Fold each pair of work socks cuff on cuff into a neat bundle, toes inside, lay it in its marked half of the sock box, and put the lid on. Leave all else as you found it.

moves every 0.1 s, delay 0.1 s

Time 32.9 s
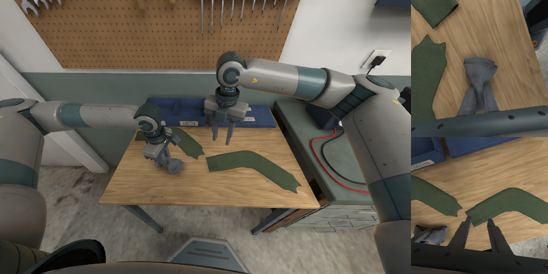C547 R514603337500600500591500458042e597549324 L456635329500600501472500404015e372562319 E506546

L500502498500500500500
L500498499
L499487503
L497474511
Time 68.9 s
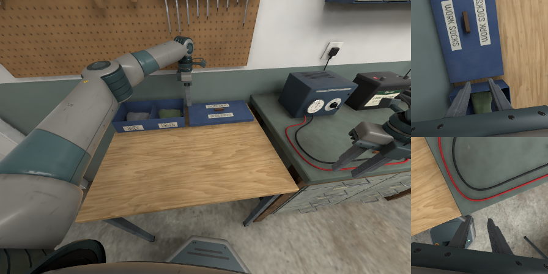C547 R610602302500600500592500461042e664552240 L474609413500600500512500401046e427547342 E506546

B500500431
B500500436
B500500444
B500500455
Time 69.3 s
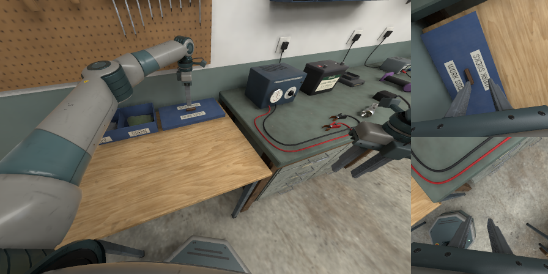C547 R610602303500600500592500461042e664552240 L474609413499600500512500401046e427547343 E506546

B500500469
B500500485
hold
hold
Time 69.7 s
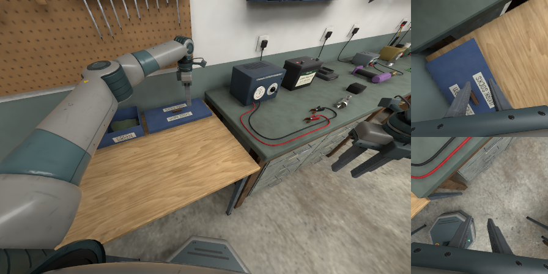C547 R610602303500600500592500461042e664552240 L474609414499600500512500401046e427547343 E506546

hold
hold
L493500501500496500500
L485502503500492500500
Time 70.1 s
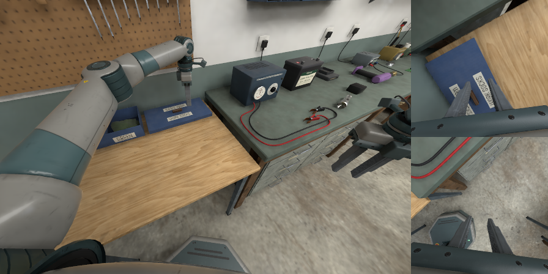C547 R610602303500600500592500461042e664552240 L473609414499600500515500401046e427547343 E506546

L477504506500487500500
L474506507500485500500
L472506507500483500500
L472507507501483500500
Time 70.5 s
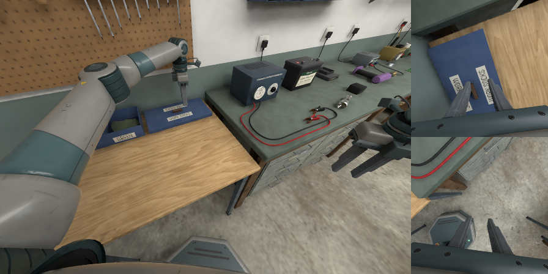C547 R610602303500600500592500461042e665552240 L466611416499600499530500405046e424549342 E506546

L471510508501486500500
L471515509501490500500
L474518508500494500500
L479519506
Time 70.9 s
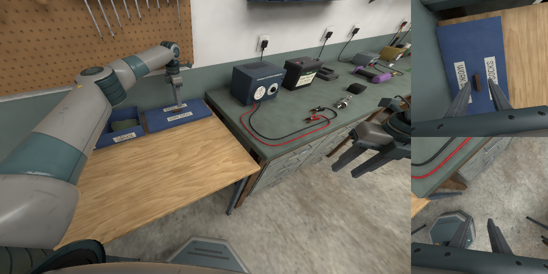C547 R610602303500600500592500461042e665552240 L456616420499600500544500410046e421552342 E506546

L487513503
hold
hold
hold
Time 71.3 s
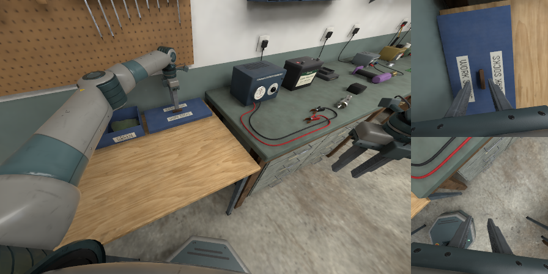C547 R610602303500600500592500461042e665552240 L453619421499600500544500410046e420553342 E506546

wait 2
L502507496500501499500
L506514494500502499500
L505519493e499509500
L503518495500501500496
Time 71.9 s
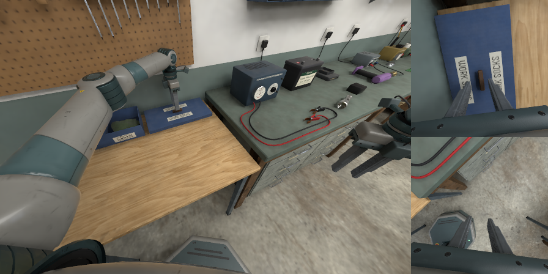C547 R610602303500600500592500461042e665552240 L454623420500600500543500410046e419556342 E506546

L500513497
L500506498500500500460
L499502498501500500460
L499501498501500500487
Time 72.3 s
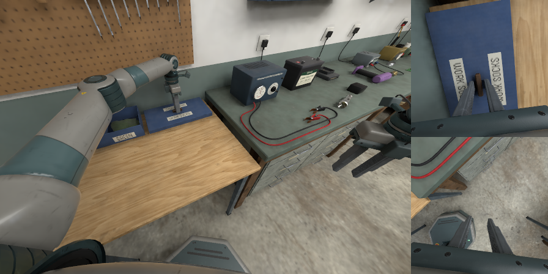C547 R610601303500600500592500461042e665551240 L455626419500600500543500410013e419556342 E506546

hold
hold
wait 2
L497489498
L496475498
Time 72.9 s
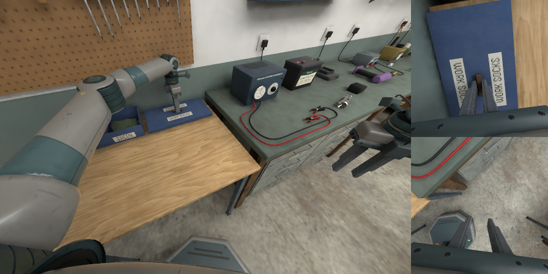C547 R610601303500600500592500461042e664551240 L455626419499600500543501410013e418556341 E506546

L494456498
L492446496
L482448491
L471457485499500499500e474479493
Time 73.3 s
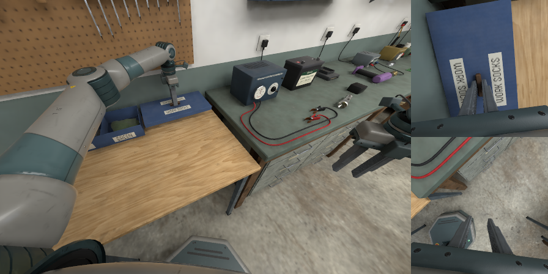C547 R610601303500600500592500461042e664551240 L452610418499600501543501410013e415548340 E506546

L458473480e459486487
L451486477e453494485
L446496474499500499500e448499480
L445498472e448503477
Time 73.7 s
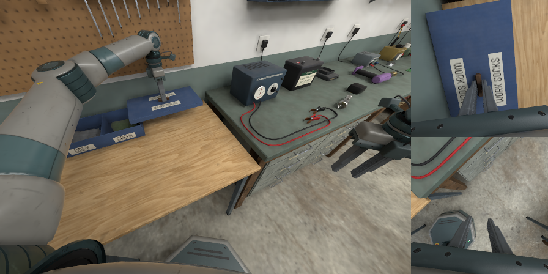C547 R610602303500600500592500461042e665552240 L434604409500600500543500409013e397545334 E506546

L442499472498500499500e451504475
L441498472e454504474
L442498473e458503474
L443499473499500499500e460502473
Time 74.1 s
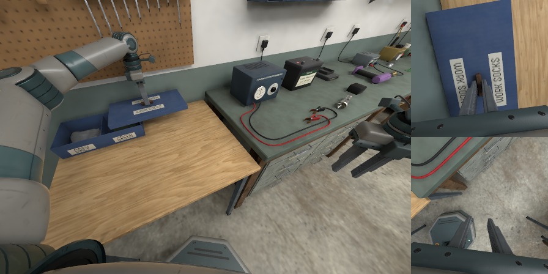C547 R610602303500600500592500461042e665552240 L415603401501600499542499409013e379546324 E506546

L444499473
L443498473499500499500
L444498473499500499500
L446498473
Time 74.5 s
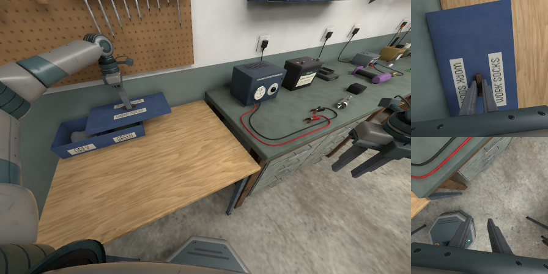C547 R610602303500600500592500461042e665552240 L395603391503600498542497409013e365547313 E506546

L446498474499500499500
L445498474498500499500
L445498476498500498500e479500474
L449499478
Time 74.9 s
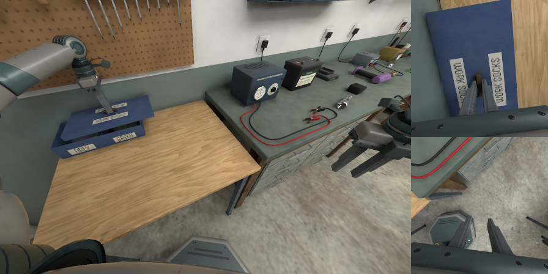C547 R610602303500600500592500461042e665552240 L376603383505600496542495409013e355548303 E506546

L457498481499500499500
L468498485
L481497491
hold
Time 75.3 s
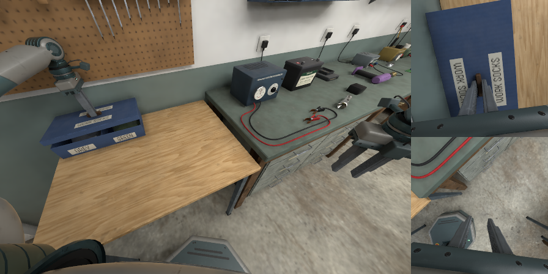C547 R610602303500600500592500461042e665552240 L363603377506600496542493410013e351548297 E506546

L498498498
hold
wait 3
L502498499
hold
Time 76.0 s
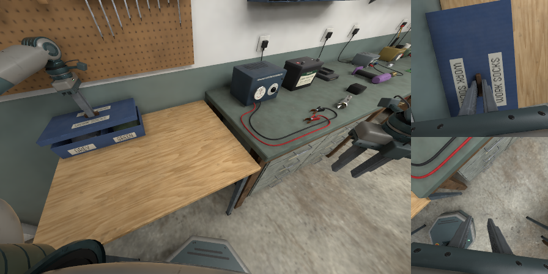C547 R610602303500600500592500461042e665552240 L363603377506600495542493410013e351548296 E506546

hold
hold
L500503499
L499507498
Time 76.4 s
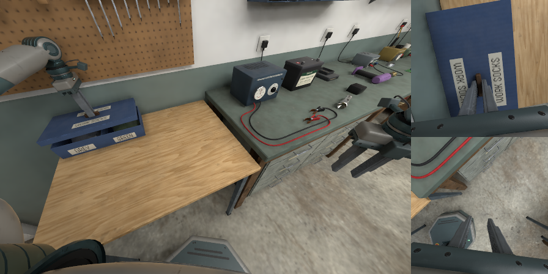C547 R610602303500600500592500461042e665552240 L363603377506600496542494409013e351549296 E506546

L500510498
L502510498
L506506500
L508502502
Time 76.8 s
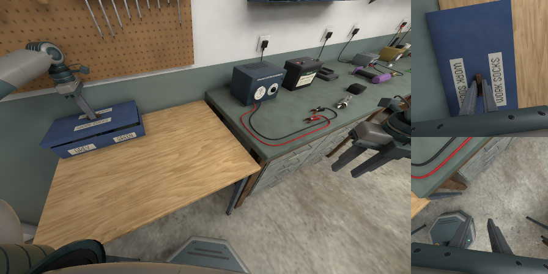C547 R610602303500600500592500461042e665552240 L364607377506600495542494410013e351550296 E506546

L509500502499500500500
L507501501499500501500
L504502498499500502500
L502502495499500502500
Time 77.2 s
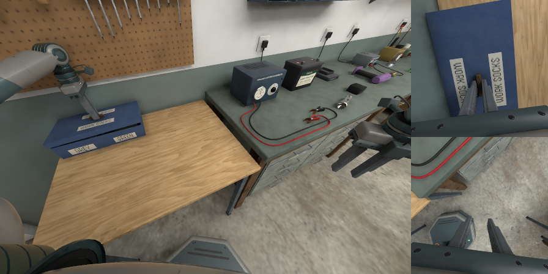C547 R610602303500600500592500461042e665552240 L366608377504600494542493410013e352550297 E506546

L502502493
L501501493500500501500
L501502494502500501500
L501504496503500502500
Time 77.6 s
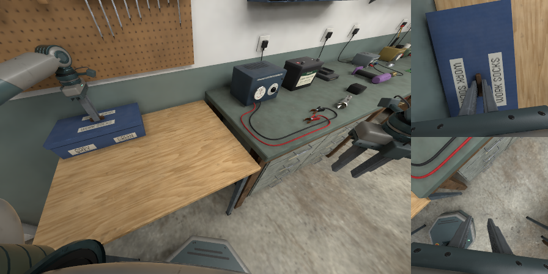C547 R610602303500600500592500461042e665552240 L366609376502600495542494410013e350551296 E506546

L500508497504500502500
L500511498504500501500
L499512499
L500511499
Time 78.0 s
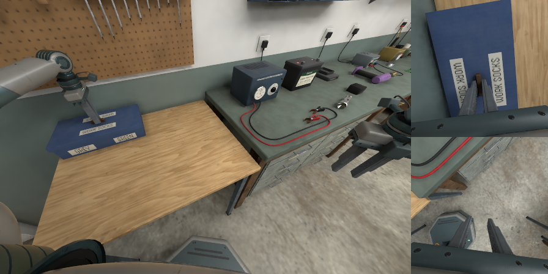C547 R610602303500600500592500461042e665552240 L366612375501600499542499409013e348552293 E506546

L500507500501500501500
hold
hold
L500502499
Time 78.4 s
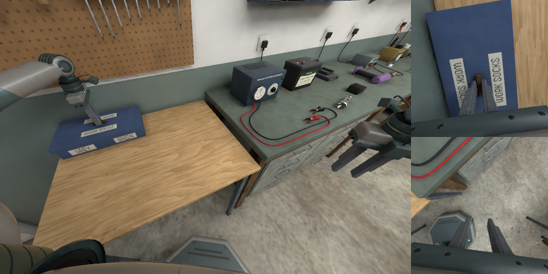C547 R610602303500600500592500461042e665552240 L366614376500600500542500409013e348553293 E506546

hold
L500502499500500500537
L500501499
L501497499500500500535
L502485496
L503473492501500500512e498490496
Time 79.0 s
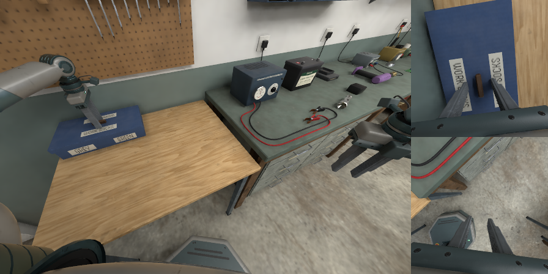C547 R610602303500600500592500461042e665552240 L366613375500600500542500409060e348552292 E506546

L508465482e494487489
L513462471500500500503
L519468459
L522475452499500500503
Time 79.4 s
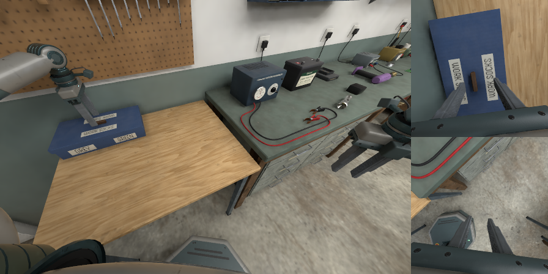C547 R610602303500600500592500461042e665552240 L370601367499600501542501409075e345549286 E506546

L524481450
L524482452
L520485459
L515488468
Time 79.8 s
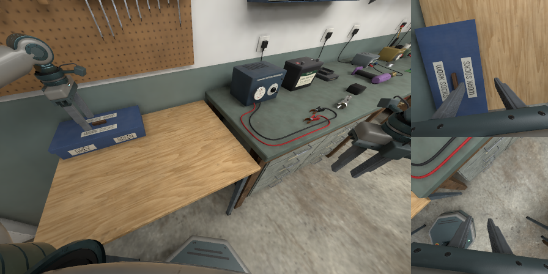C547 R610602303500600500592500461042e665552240 L378595352499600501542501409078e341549277 E506546

L509493480
L504497490499500499505
hold
L500499499500500499497
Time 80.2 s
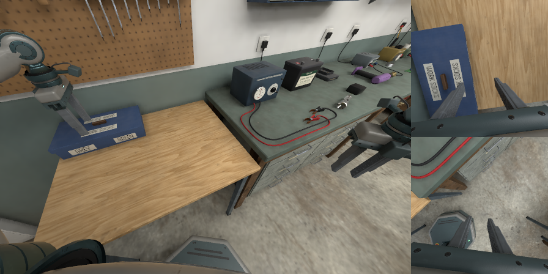C547 R610602303500600500592500461042e665552240 L381593346500600500542500409083e340549275 E506546

hold
L500499499500500500500
hold
hold
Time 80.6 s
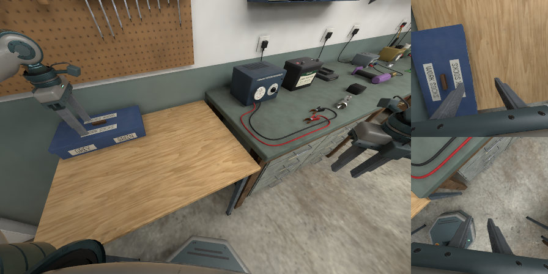C547 R610602303500600500592500461042e665552240 L381593346500600500542500409080e340549275 E506546

hold
hold
hold
hold
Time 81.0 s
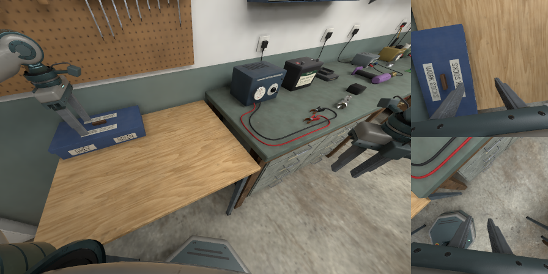C547 R610602303500600500592500461042e665552240 L381593346500600500542500409080e340549275 E506546

hold
hold
hold
hold
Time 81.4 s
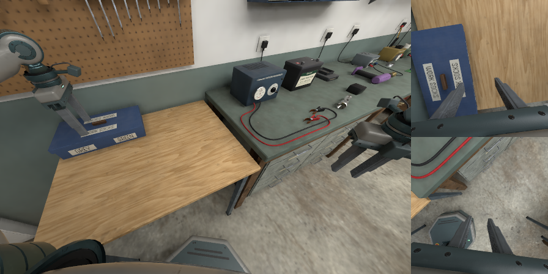C547 R610602303500600500592500461042e665552240 L381593346500600500542500409080e340549275 E506546

done
